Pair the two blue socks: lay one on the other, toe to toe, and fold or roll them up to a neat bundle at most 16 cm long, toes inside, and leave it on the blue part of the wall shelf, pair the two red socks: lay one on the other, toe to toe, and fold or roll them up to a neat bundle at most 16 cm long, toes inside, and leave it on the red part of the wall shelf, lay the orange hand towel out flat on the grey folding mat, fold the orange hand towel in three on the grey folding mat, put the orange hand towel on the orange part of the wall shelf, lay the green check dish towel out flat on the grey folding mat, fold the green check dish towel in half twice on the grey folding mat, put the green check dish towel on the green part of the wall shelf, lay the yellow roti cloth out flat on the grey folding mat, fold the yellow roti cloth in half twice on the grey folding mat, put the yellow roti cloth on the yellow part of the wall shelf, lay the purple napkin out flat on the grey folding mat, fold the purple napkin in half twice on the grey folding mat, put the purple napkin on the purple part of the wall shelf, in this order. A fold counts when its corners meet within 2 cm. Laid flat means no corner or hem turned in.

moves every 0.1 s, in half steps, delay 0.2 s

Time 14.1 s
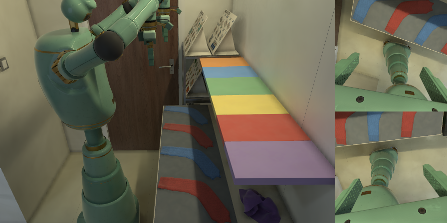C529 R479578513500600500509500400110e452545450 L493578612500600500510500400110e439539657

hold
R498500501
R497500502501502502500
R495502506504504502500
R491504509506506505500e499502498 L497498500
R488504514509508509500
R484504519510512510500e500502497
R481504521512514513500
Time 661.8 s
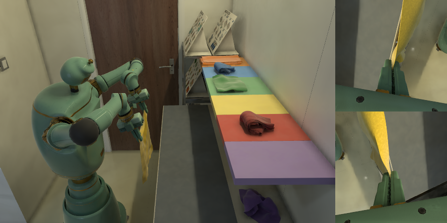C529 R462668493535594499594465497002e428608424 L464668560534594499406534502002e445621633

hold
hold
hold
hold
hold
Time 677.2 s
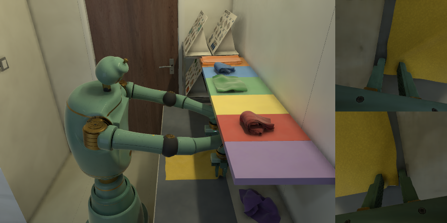C529 R560726492498600500600502498027e496655464 L561726558498600500400498502018e498662590

R494506499500500500494
R493506500 L494508502500498500495
R493506500500500500494 L491508501
R492508499 L491508501
R493506497500500500497 L493508500
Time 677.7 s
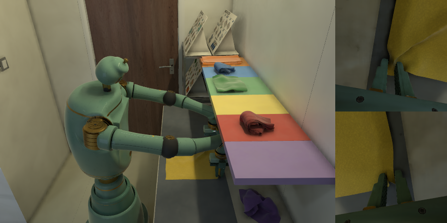C529 R558726492498600500600502498010e496654461 L559726558498600500400498501013e498662594

R494506499 L494506502501500502495
R497508500498500501497
L498508501
R497506500
L498508501498500501496
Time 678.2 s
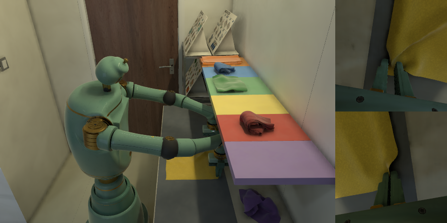C529 R557726492499600499600501497002e496654460 L558726558498600500400498501012e498663595

R499506498
R499506498501500502504
hold
hold
hold
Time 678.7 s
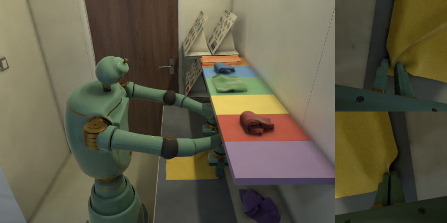C529 R557726492498600500600502497002e496654460 L558726558498600499400498501012e498663595

hold
L500504503503500490515
L501502502503500483500
L500502500501500487494
hold
hold
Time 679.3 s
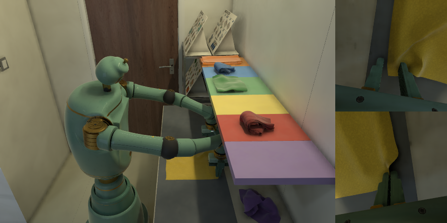C529 R557726492498600500600502497002e496654460 L558726558506600500400506501025e497663600

L500504500500500500494
hold
L501504502500500500497
hold
hold
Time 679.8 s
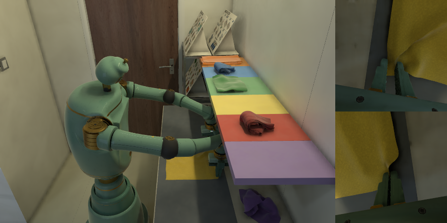C529 R557726492498600500600502497002e496654460 L559726558506600500400506501012e497663601

L498504501
hold
hold
L500504500500500500504
hold
L500502500
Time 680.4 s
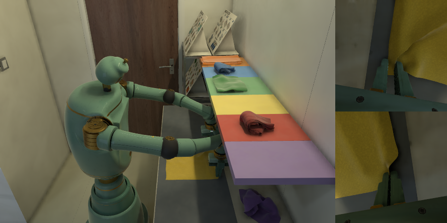C529 R557726492498600500600502497002e496654460 L559726558507600500400507501016e497663601

L506502501500500500497
L513502501
L516502501
L516502498
L517502500
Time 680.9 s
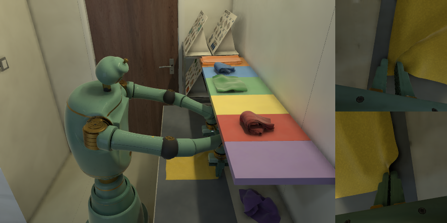C529 R557726492498600500600502497002e496654460 L561726558506600500400506501014e497663598

L516500501
L510500500
hold
hold
hold
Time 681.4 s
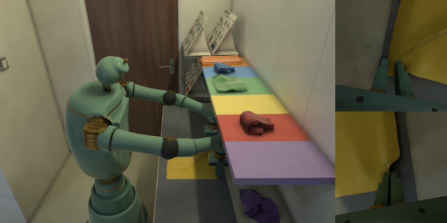C529 R557726492498600500600502497002e496654460 L564726558506600500400506501013e498662594

L500492500501500504508
L498480501500500507516
L497476500499500508500
L497480500499500508500
L497488500
L500496500501500502500
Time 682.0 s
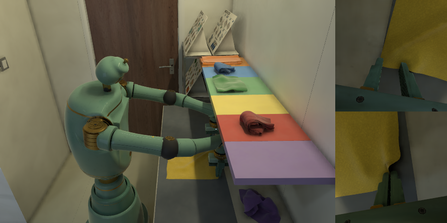C529 R557726492498600500600502497002e496654460 L563722558501600500400501501029e498660590

hold
hold
hold
hold
hold
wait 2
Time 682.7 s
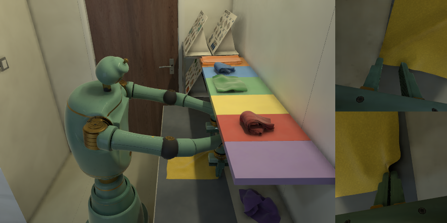C529 R557726492498600500600502497002e496654460 L563721558500600500400500501029e498659589

L512500496499500498510
L521502495500500497514
L515504497
L508508497500500497500
L504516499e494500475
L502522499
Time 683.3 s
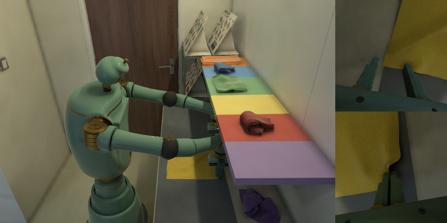C529 R557726492498600500600502497002e496654460 L567723557501600500400501501043e498658581

L500514497
hold
hold
hold
hold
L500502500
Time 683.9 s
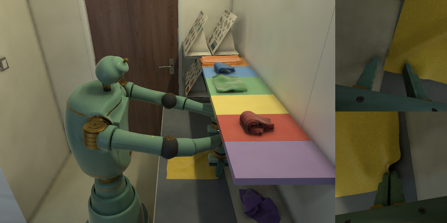C529 R557726492498600500600502497002e496654460 L567725557502600500400502501043e496658576

L500504500
L500504500
L499504498
L499504498
hold
L494504499
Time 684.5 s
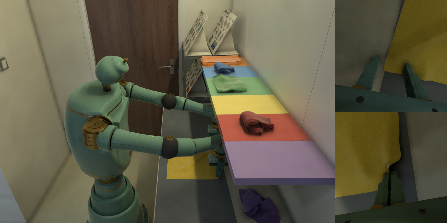C529 R557726492498600500600502497002e496654460 L567726557502600500400502501043e496658574

L488504501
Re502504496 L484504502e508520580
Re504508485 L484504502e518540610
L486506505
L488506501
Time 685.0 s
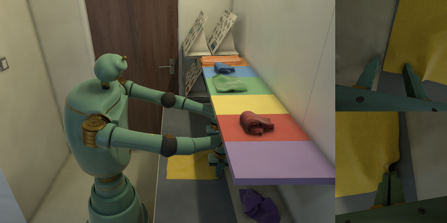C529 R557726492498600500600502497002e495654461 L564726557502600500400502501043e497661587

L491506501
hold
hold
hold
L500508500501500502500
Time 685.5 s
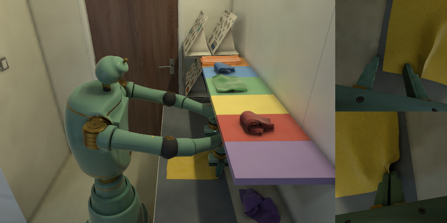C529 R557726492498600500600502497002e496654460 L562726558501600500400501501043e497662592

L500508500501500504500
hold
hold
hold
hold
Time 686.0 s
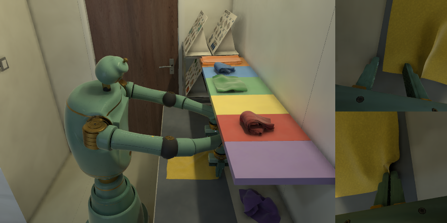C529 R557726492498600500600502497002e496654460 L562726557499600500400499501043e497662589

hold
L498508501500500500494
L496508501
L496508501500500500494
L493508500
L493508500500500500494
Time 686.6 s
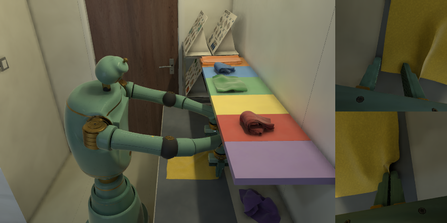C529 R557726492498600500600502497002e496654460 L561726557499600500400499501031e497662590

L493508500
L494508502500500500494
L491508501
L491508501500500500494
L491508501
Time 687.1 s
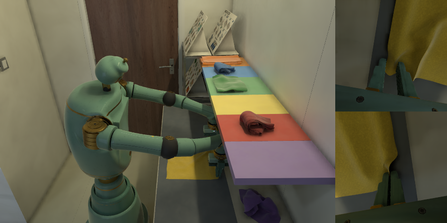C529 R557726492498600500600502497002e496654460 L559726557499600500400499502020e497663593

L494508502500500500495
L492508503
L491508501501500502497
L491508501
L494508502500500500497
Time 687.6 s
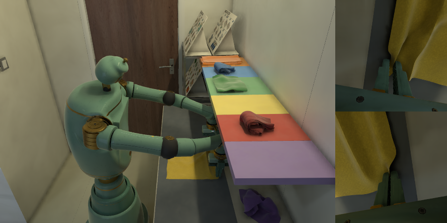C529 R557726492498600500600502497002e496654460 L558726557499600500400499502002e497664596

hold
hold
L498508501501500502504
hold
hold
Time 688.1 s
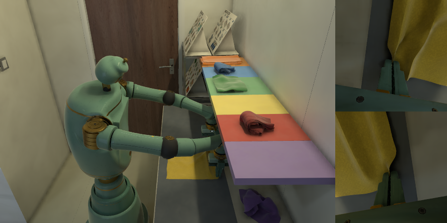C529 R557726492498600500600502497002e496654460 L557726557500600500400500502002e497664597

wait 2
R496492501499498496500 L500494503500498497500
R494476502499498491500 L500480503501498494500
R493462500498500487500 L500464500499500491500
R487460499499500486500 L499458498499500488500
R482462498500500483500 L492460503499500486500
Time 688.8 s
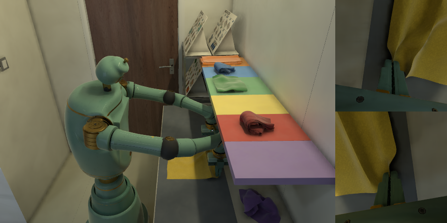C529 R557723492503600499600497498002e495650454 L557723558503600500400503501002e497663601

R478464501500500483500 L486462505500500483500
R475466503500500483500 L482468506499500481500
R474470504500500483500 L481472504500500483500
R472478503499500486500 L481478501499500486500
R472486503501500487500 L483484500501500487500
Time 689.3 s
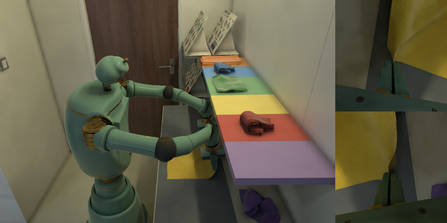C529 R551713492520598499598480498002e491642441 L554713559519598499402519501002e495660614

R482492503 L490492500500500493500
R493496500500500497500
L500500500500500500500
hold
hold
